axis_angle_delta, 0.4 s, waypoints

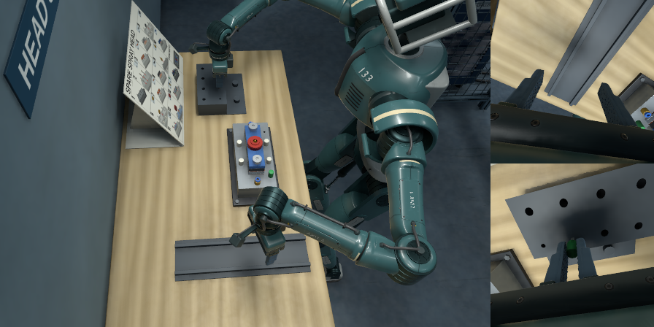R 510 -198 90, 0 0 -100, 11 -99 0, 14. L 369 436 172, 0 0 -100, 40 -92 0, 80. Base. Camera 452 875 1179, -3 -56 -83, -100 -2 5

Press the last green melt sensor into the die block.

right position: -2.0 2.2 4.5; rotation: -0.70 0.68 -0.21 0.1; gripper: 0.0
left position: 0.0 0.0 0.0
